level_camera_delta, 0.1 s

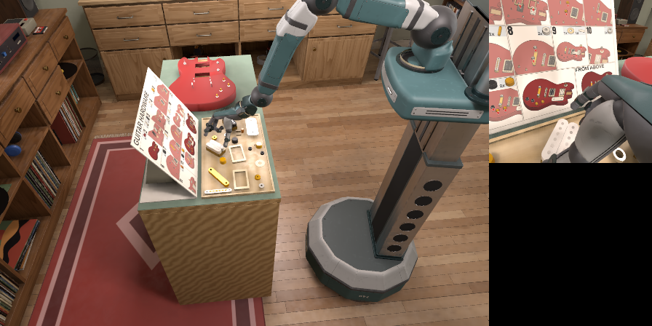R -125 799 900, -36 82 -44, -78 0 63, 57, tips 15 -2 124, 15 95 125, 6 44 74. Base. Camera 1728, -2 72 69, 100 2 0

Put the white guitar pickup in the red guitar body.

R497514501500500500499t500500500i500500500m500500500
